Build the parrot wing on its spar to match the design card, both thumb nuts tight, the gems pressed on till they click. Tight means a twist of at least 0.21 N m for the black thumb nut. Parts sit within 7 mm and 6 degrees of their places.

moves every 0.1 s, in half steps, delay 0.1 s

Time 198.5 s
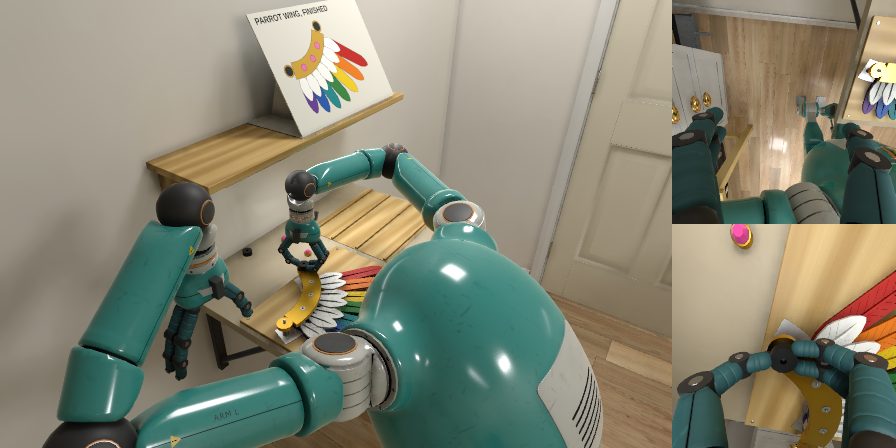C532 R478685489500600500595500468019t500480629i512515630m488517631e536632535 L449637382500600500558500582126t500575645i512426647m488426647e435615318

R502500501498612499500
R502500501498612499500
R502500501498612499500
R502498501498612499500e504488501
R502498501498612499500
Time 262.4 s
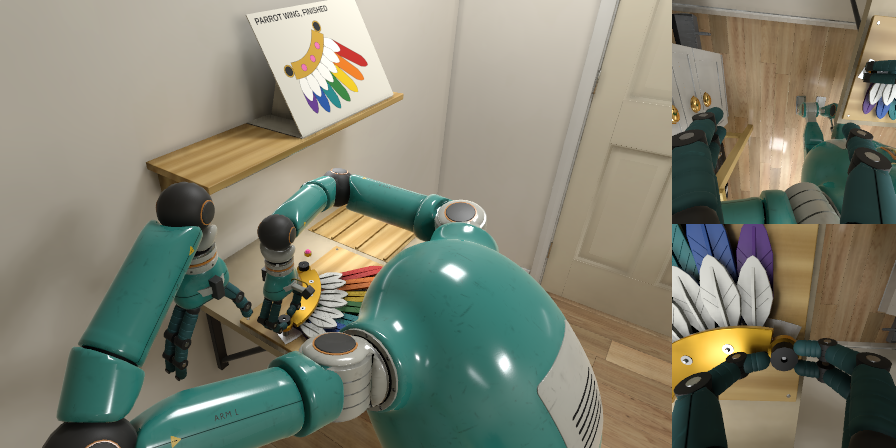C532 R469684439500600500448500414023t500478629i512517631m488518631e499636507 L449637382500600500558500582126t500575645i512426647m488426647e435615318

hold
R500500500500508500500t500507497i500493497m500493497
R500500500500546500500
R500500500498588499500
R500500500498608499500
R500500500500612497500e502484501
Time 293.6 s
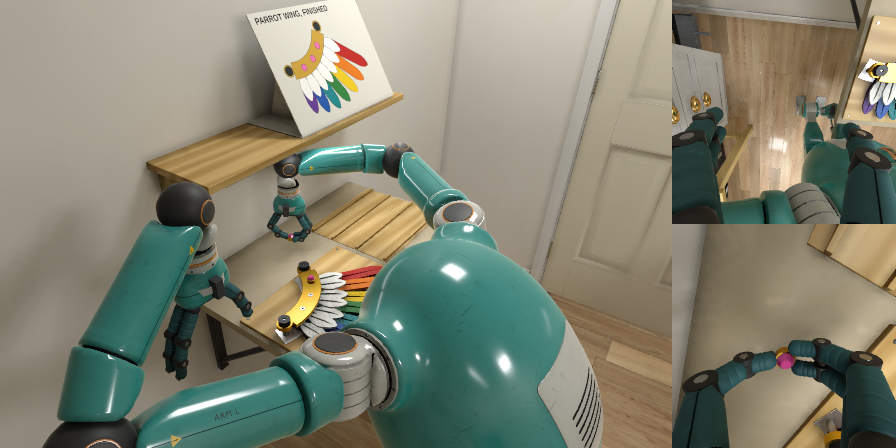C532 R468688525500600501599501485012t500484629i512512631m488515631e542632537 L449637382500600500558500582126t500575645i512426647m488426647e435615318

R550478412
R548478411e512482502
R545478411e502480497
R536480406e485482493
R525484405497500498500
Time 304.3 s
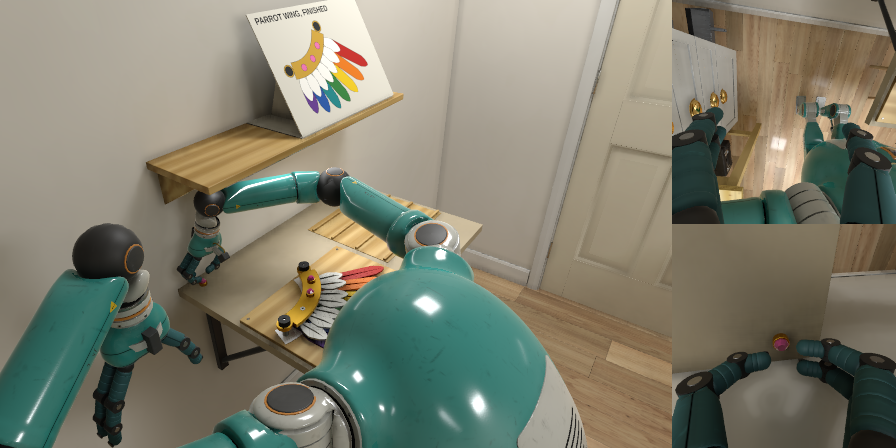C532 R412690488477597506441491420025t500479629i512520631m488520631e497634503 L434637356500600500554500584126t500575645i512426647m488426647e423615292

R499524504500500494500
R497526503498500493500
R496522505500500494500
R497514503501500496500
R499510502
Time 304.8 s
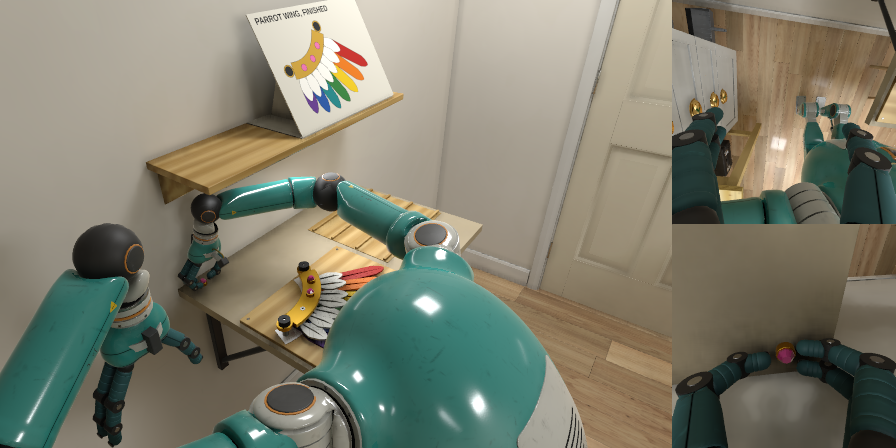C532 R411696489481598506440494420025t500479629i512520631m488520631e495637501 L434637356500600500554500584126t500575645i512426647m488426647e423615292

hold
R500502500
Rt500500501
hold
Rt500504501i500496501m500496500
Rt500501500i500499500m500498499
Rt500503499i500497499m500497499
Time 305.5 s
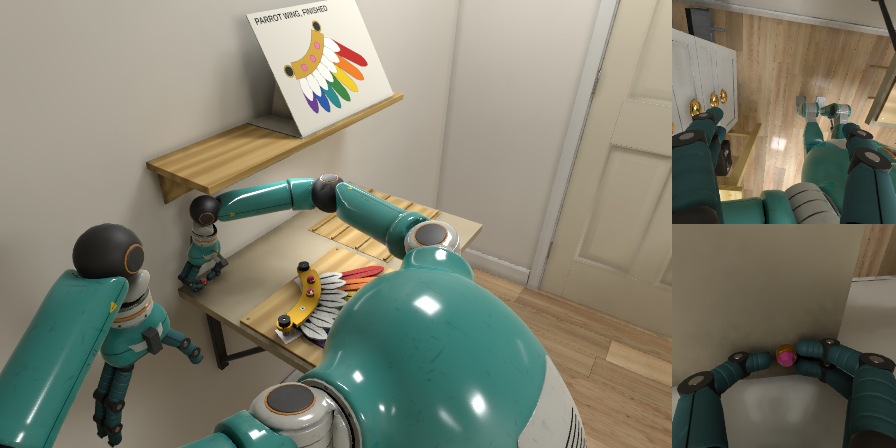C532 R411697489483598507440495420021t500480630i512519631m488518631e494637501 L434637356500600500554500584126t500575645i512426647m488426647e423615292

Rt500505497i500496498m500496498
Rt500505498
hold
Ri500498500m500498500
Rt500501500i500499500m500499500
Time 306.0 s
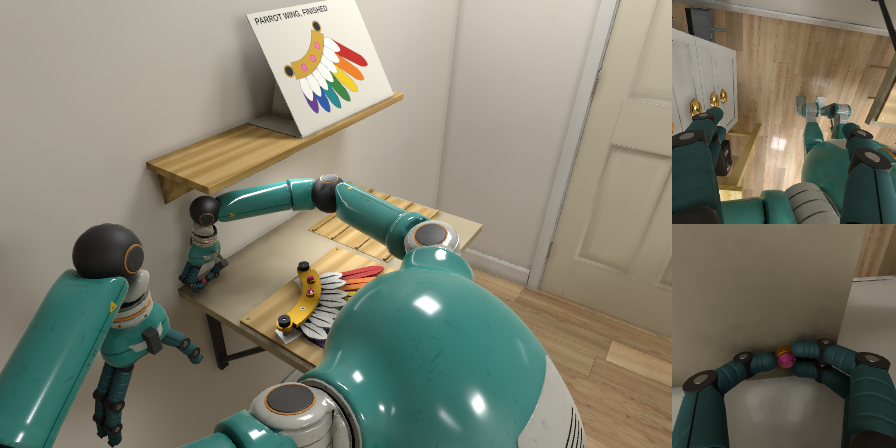C532 R411698489483598507440495420014t500485628i512515629m488515629e494637501 L434637356500600500554500584126t500575645i512426647m488426647e423615292

hold
R503500503498500499500i500498500m500498500
R506500502498500496500t500501500m500499500
R510500504498500493500
R512502505498500493500i500499500
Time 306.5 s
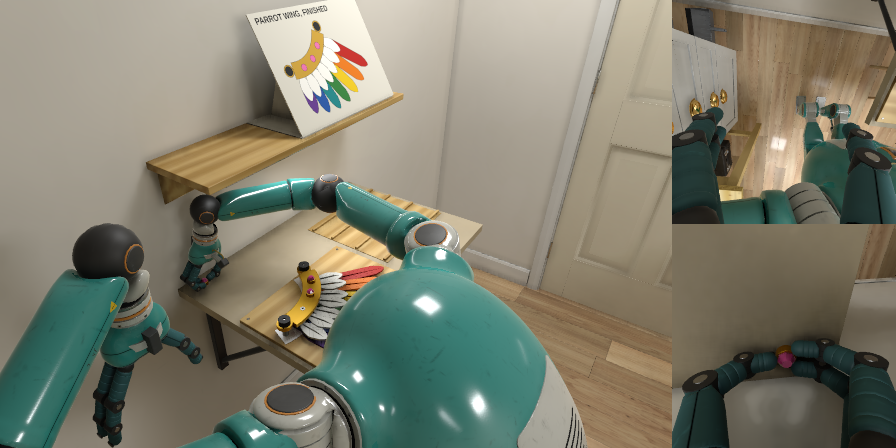C532 R412698489485599506440495420013t500485628i512515630m488514630e494637501 L434637356500600500554500584126t500575645i512426647m488426647e423615292

R513502506498500493500
R516502506497500492500t500500501
R514502505497500492500
R513502506497500492500m500500501
R513502506497500492500i500500501
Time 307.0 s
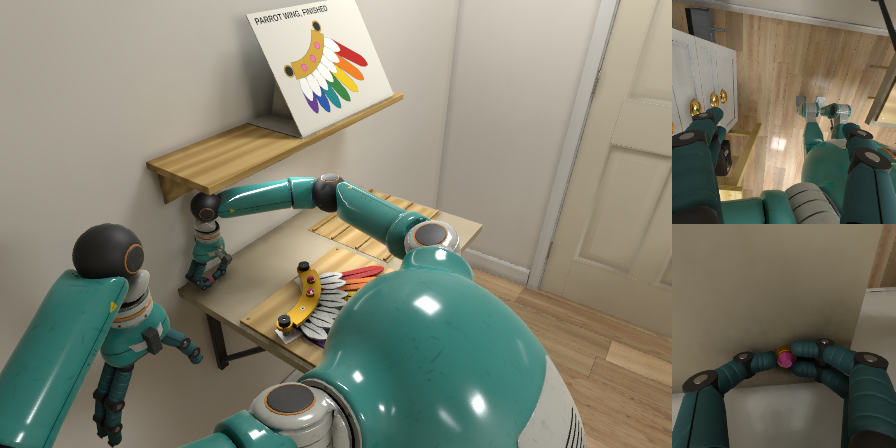C532 R416698491492600503440497420014t500484629i512515630m488515630e495637501 L434637356500600500554500584126t500575645i512426647m488426647e423615292

R514502505498500493500
R516502506498500493500t500499500
R513502506497500492500
R510502506
R507502504498500496500
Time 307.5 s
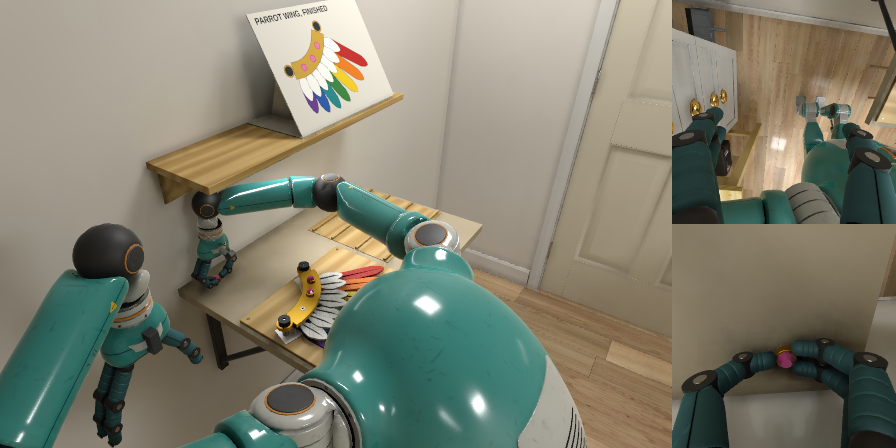C532 R420698492499600500440499420015t500483629i512515631m488515631e495637501 L434637356500600500554500584126t500575645i512426647m488426647e423615292

hold
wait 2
Rt500502499i500499499m500499499
Rt500504499i500497499m500497499
Rt500504498
Rt500503499i500498499
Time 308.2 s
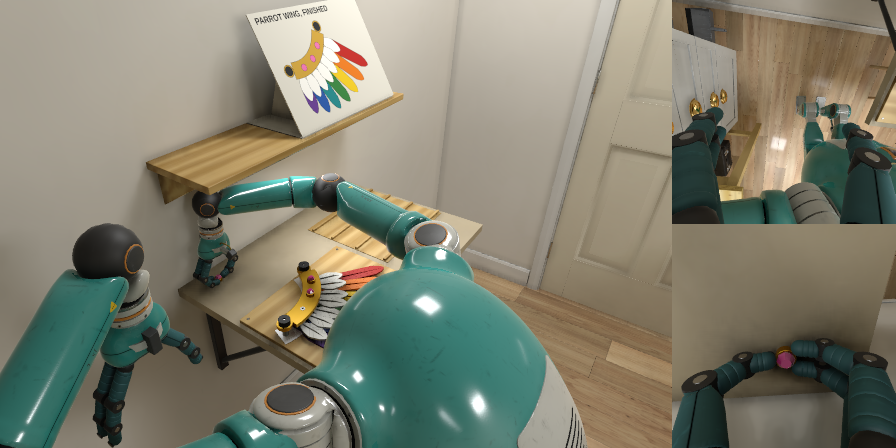C532 R421698492500600500440500420014t500484629i512515630m488515630e495637502 L434637356500600500554500584126t500575645i512426647m488426647e423615292

Ri500498499m500497499
hold
hold
hold
R500498500
R500496500
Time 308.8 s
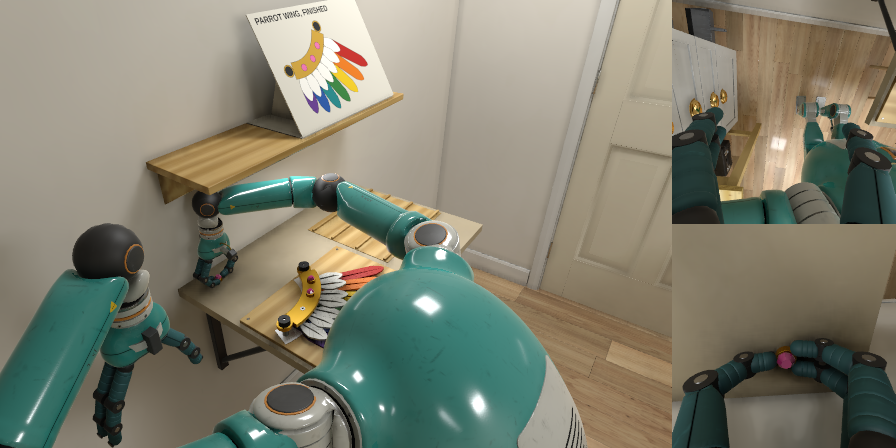C532 R421698492500600500440500420013t500485629i512514630m488515630e495637502 L434637356500600500554500584126t500575645i512426647m488426647e423615292

R500488500
R501480498
R501476498
R500478500
R499486502
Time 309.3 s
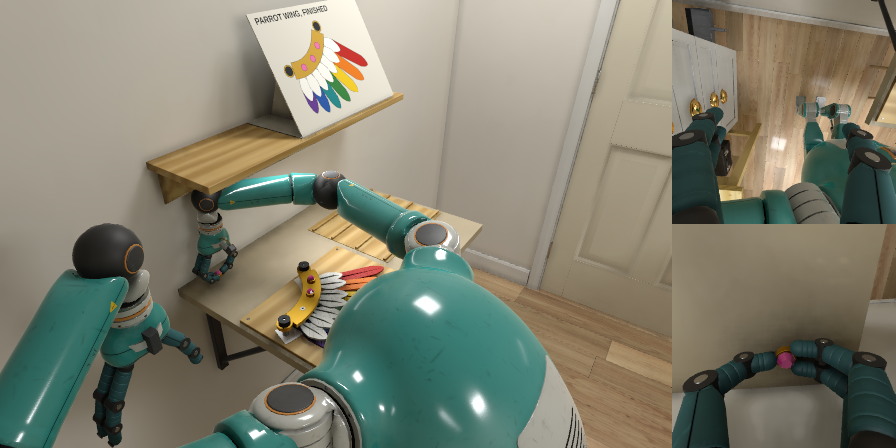C532 R421693492500600500440500420013t500485629i512514630m488515631e495635502 L434637356500600500554500584126t500575645i512426647m488426647e423615292

hold
R500500500
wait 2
R509498492500492500500
R521494482500482500500
R540490469500466500500
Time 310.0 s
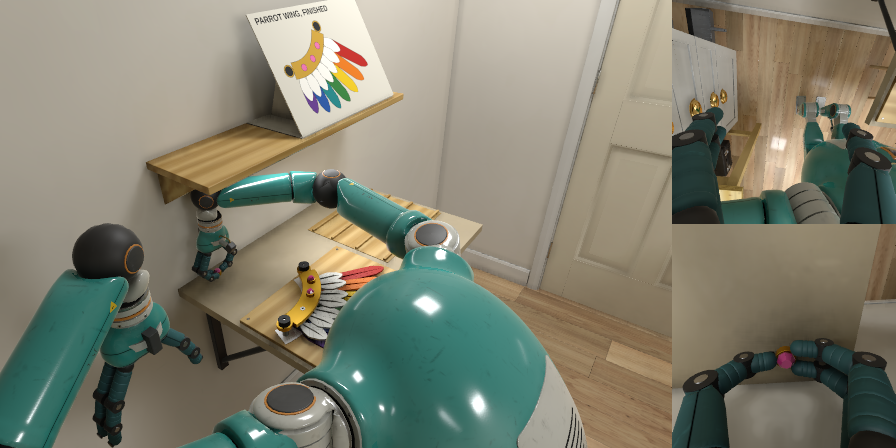C532 R421692492500600500440500420013t500485629i512514630m488515631e496634502 L434637356500600500554500584126t500575645i512426647m488426647e423615292

R555488455501450498500
R568484443501438498500
R576480437500430500500t500503499m500496498
R581480435500428500500t500504499i500497499
R582480433500428500500m500495498
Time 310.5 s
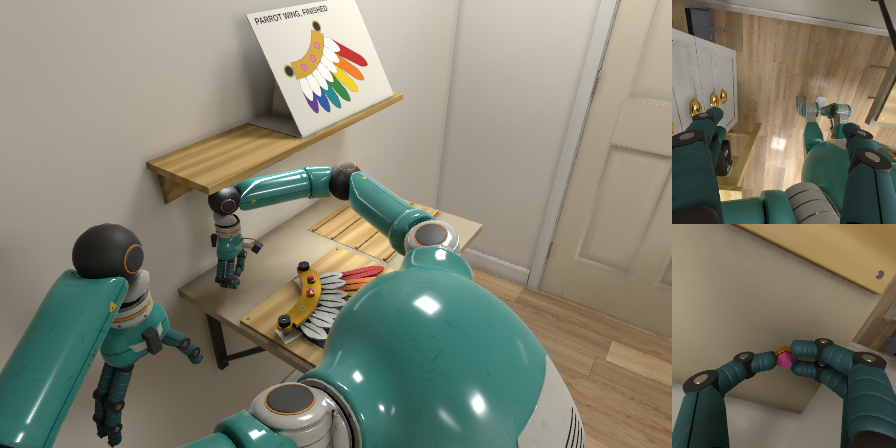C532 R435689481500600500479500402013t500485629i512514630m488515631e505632509 L434637356500600500554500584126t500575645i512426647m488426647e423615292

R579478434500428500500e531480513
R579480434500428497500t500504498m500495497 Le500500500
R579480434500428497500
R580482432500428497500
R576484437500430500500
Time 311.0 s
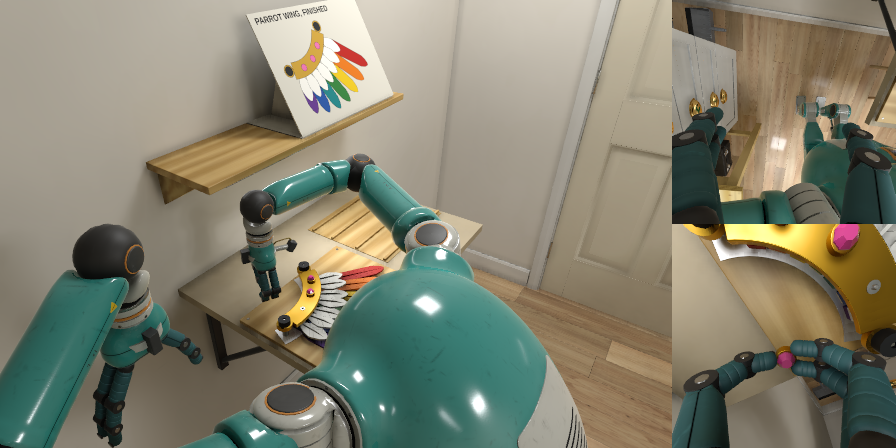C532 R458683461500600500550500413012t500485629i512514631m488515631e513629512 L434637356500600500554500584126t500575645i512426647m488426647e423615292

R571494443500436500500e500490500
R556502454498448499500
R539508468498464499500t500503499
R520512483498482499500t500502499i500498499m500496498
R507510492500494500500
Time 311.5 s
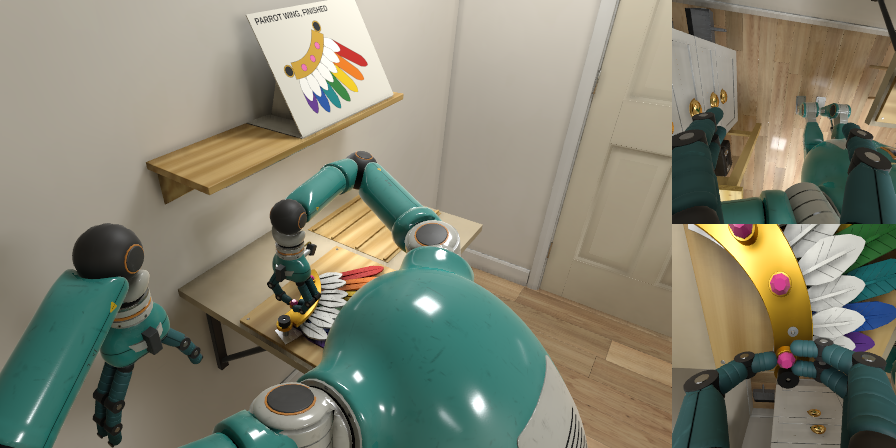C532 R474681449499600500586500448012t500485629i512514630m488515631e513627512 L434637356500600500554500584126t500575645i512426647m488426647e423615292

R501506498
R500502500498500499500
hold
hold
hold
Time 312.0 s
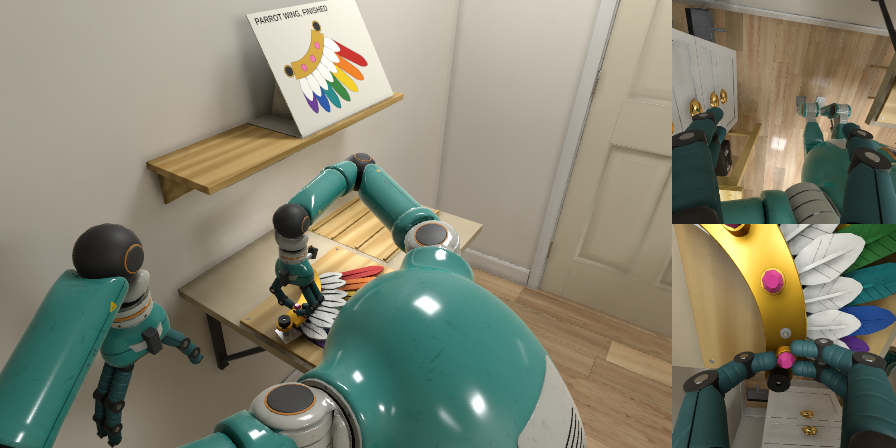C532 R476683447500600499588500453013t500485629i512514630m488515631e513628512 L434637356500600500554500584126t500575645i512426647m488426647e423615292

hold
hold
R499500502
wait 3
R505500504
R508500509
R510500516
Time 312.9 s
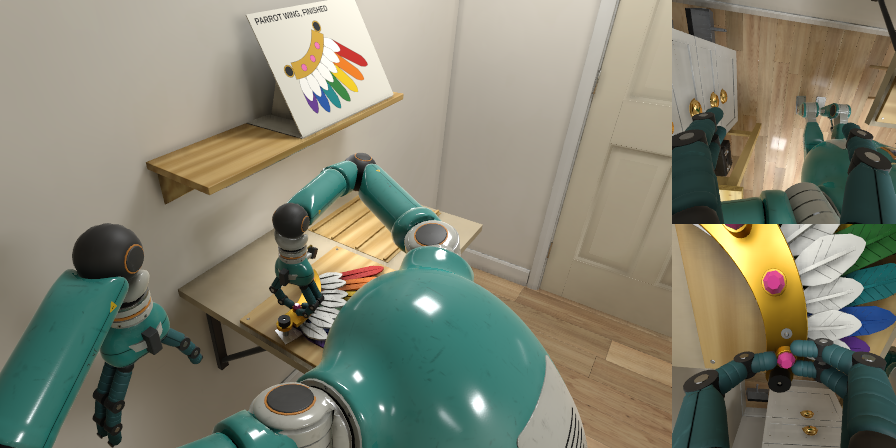C532 R476683448500600499588500453013t500485629i512514630m488515631e513628512 L434637356500600500554500584126t500575645i512426647m488426647e423615292

R511502518
R511504515
R505506510
R502510504
R500512500
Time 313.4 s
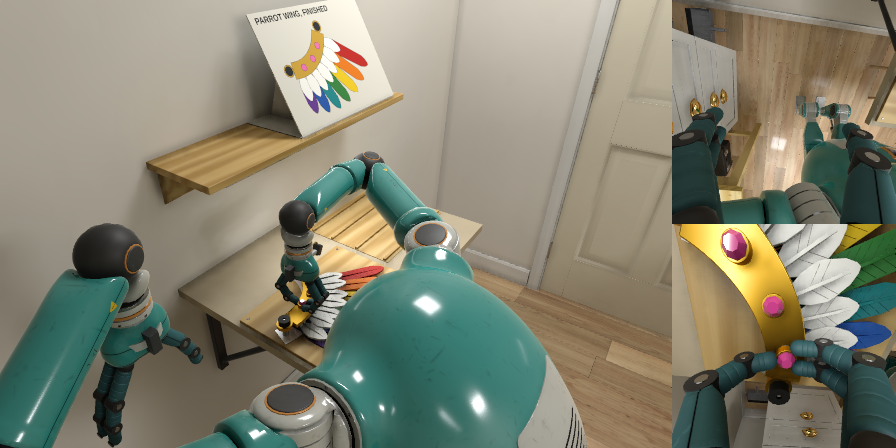C532 R478683451500600499588500453013t500485629i512514630m488515631e518629514 L434637356500600500554500584126t500575645i512426647m488426647e423615292

R500510500
R500510500
R500508500502500501500
R500508500
Rt500503499m500496498
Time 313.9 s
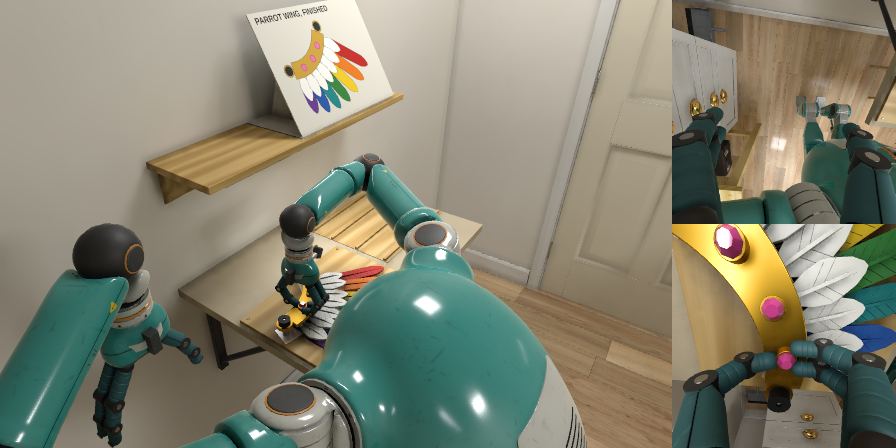C532 R478686451500600500588500453012t500485629i512514630m488514630e518630515 L434637356500600500554500584126t500575645i512426647m488426647e423615292

Rt500504498
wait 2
R499502502
R499498502
R500496500
Rt500503499
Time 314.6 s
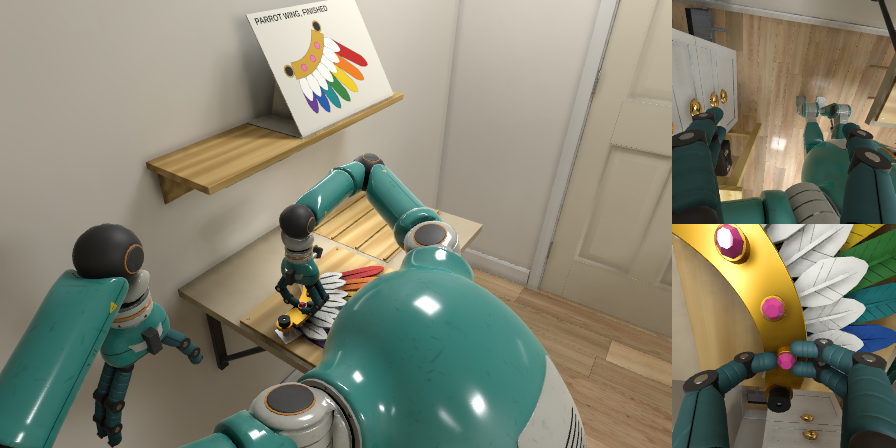C532 R478686451500600500588500453012t500485628i512514630m488514630e518630515 L434637356500600500554500584126t500575645i512426647m488426647e423615292

Ri500499500m500497498
Ri500498500m500496498
Rm500497499
Rt500501500i500499500m500499500
Rt500499500i500501500m500501500
Rt500498500i500503500m500502500
Rt500497499i500504499m500504499
Rt500495500i500505499m500505499
Rt500488501i500511500m500512500
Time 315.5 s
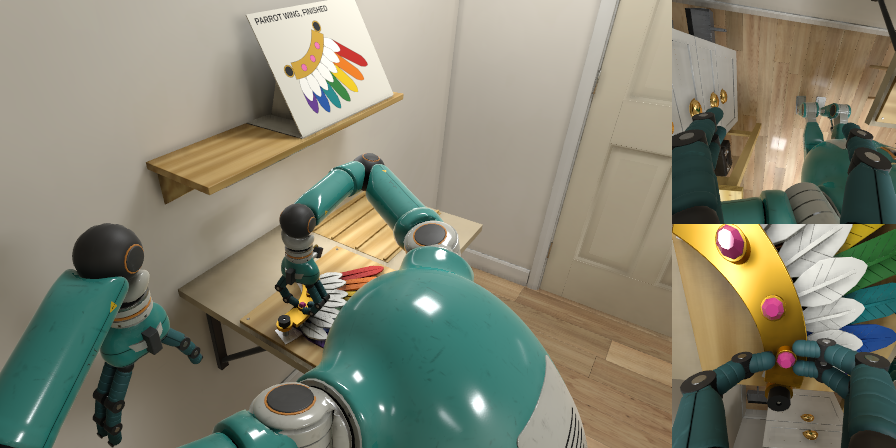C532 R478685451500600500588500453018t500482629i512517630m488517630e518630515 L434637356500600500554500584126t500575645i512426647m488426647e423615292

Rt500489502
hold
Ri500504500
Rt500499499
Rt500500499i500501500
hold
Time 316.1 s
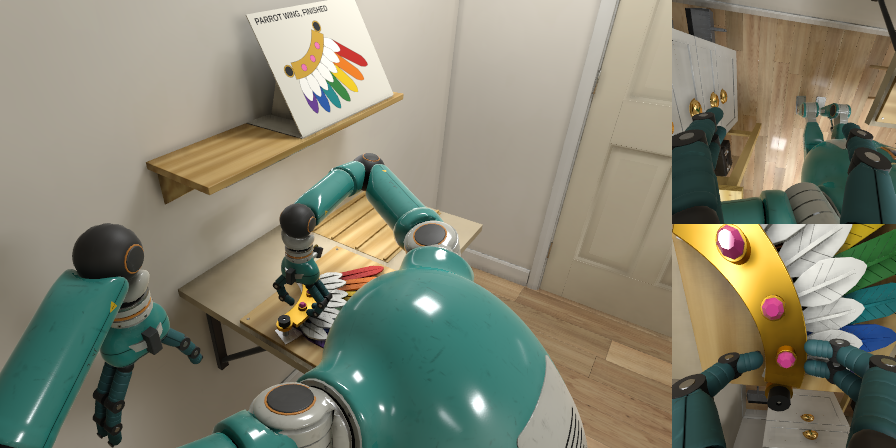C532 R478685451500600500588500453040t500471630i512528630m488528631e518630515 L434637356500600500554500584126t500575645i512426647m488426647e423615292

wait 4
R500496500
R500492500
R500482500
R502474501
R507466504
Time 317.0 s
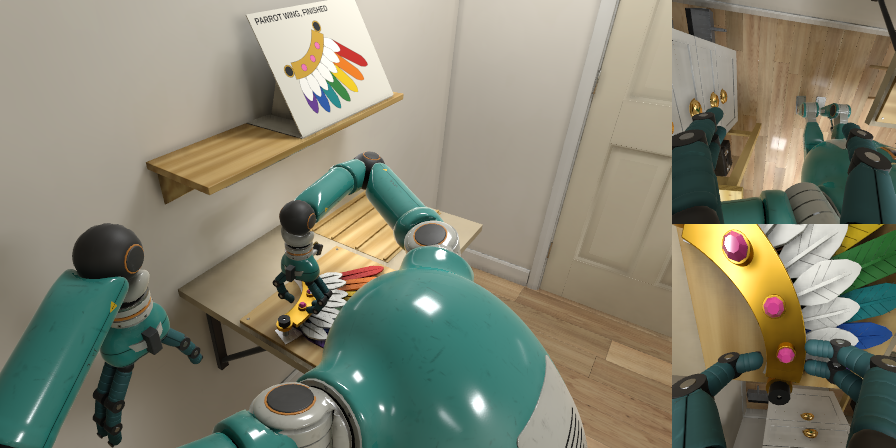C532 R478683451499600500588500453040t500471630i512528630m488528631e518629514 L434637356500600500554500584126t500575645i512426647m488426647e423615292

R517460504
R533454508e531468504
R549450514e552464508
R561448519e569464509
R565450520e576468508
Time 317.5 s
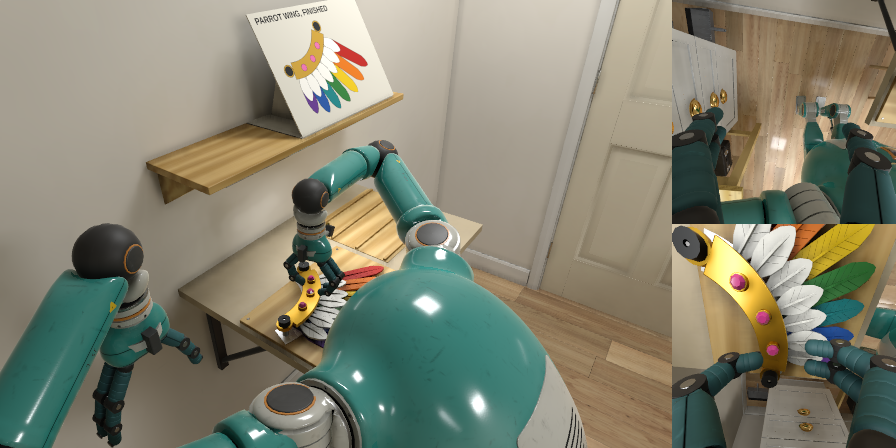C532 R485672453499600500588501453040t500471630i512528630m488528631e526621516 L434637356500600500554500584126t500575645i512426647m488426647e423615292

R555460516e565476504
R539470510e534500503
R530478508500498497500e501538508
R530480508e477568512
R527482508e465570507
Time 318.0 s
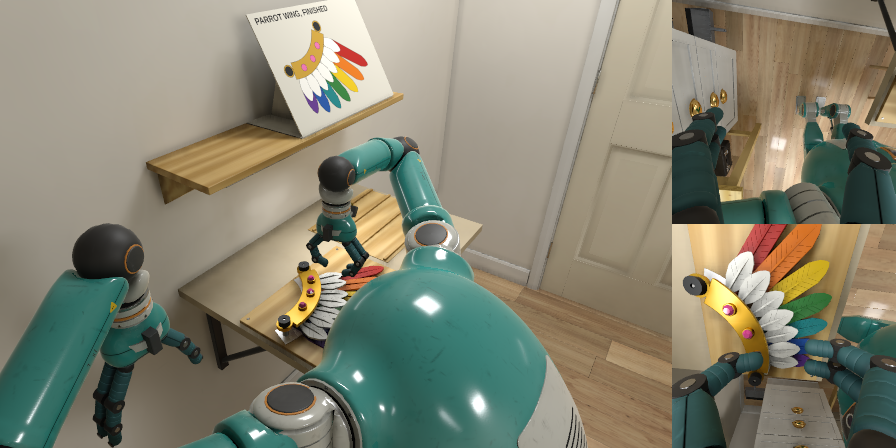C532 R499661457500600500589500453040t500471630i512528630m488528631e539620518 L434637356500600500554500584126t500575645i512426647m488426647e423615292

R520486507e469556502
Re480526499
hold
hold
R500500500
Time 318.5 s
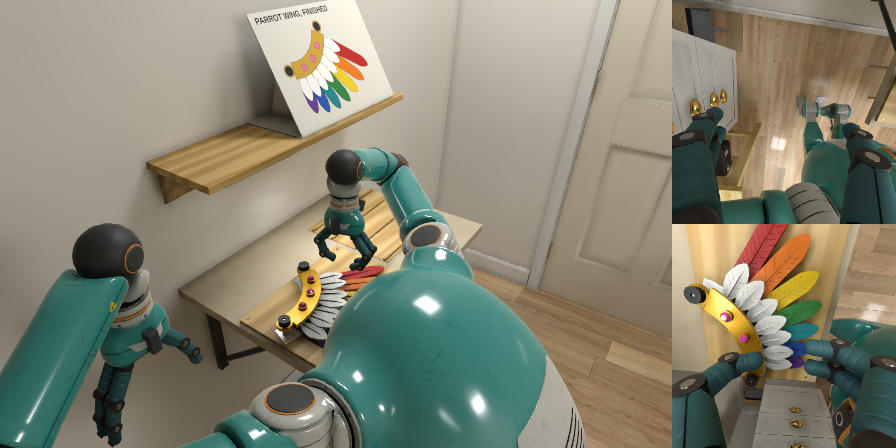C532 R502659458500600500588500453040t500471630i512528630m488528631e533631519 L434637356500600500554500584126t500575645i512426647m488426647e423615292

hold
hold
hold
hold
hold
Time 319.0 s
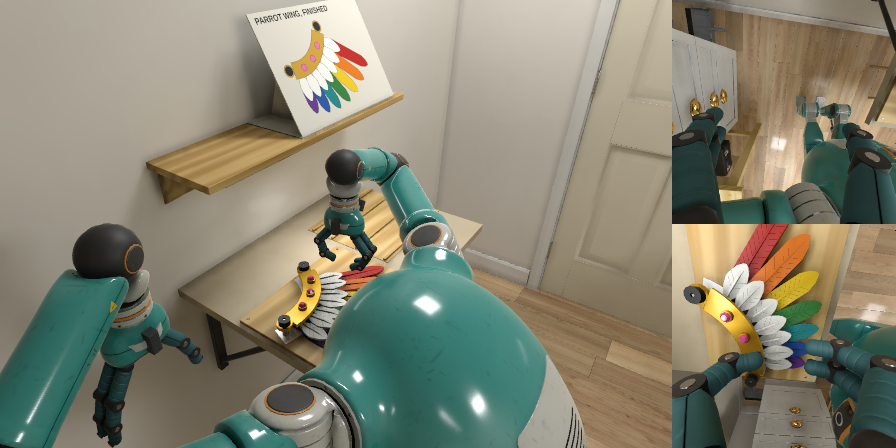C532 R502659458500600500588500453040t500471630i512528630m488528631e533631519 L434637356500600500554500584126t500575645i512426647m488426647e423615292

hold
hold
hold
hold
hold
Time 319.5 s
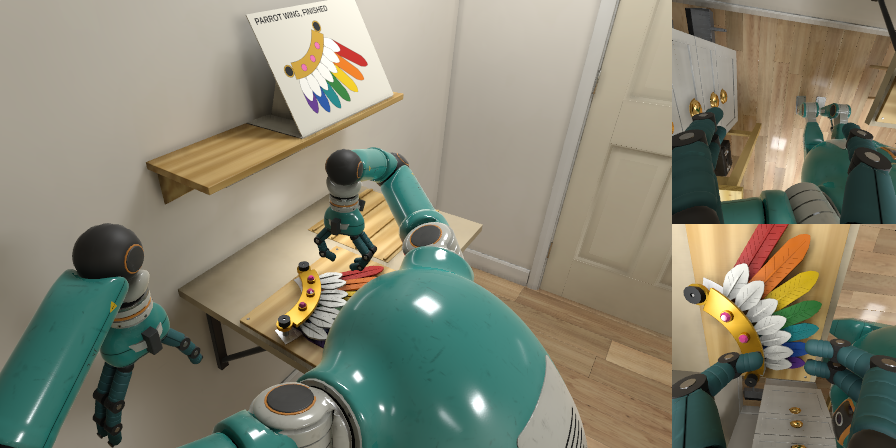C532 R502659458500600500588500453040t500471630i512528630m488528631e533631519 L434637356500600500554500584126t500575645i512426647m488426647e423615292

done
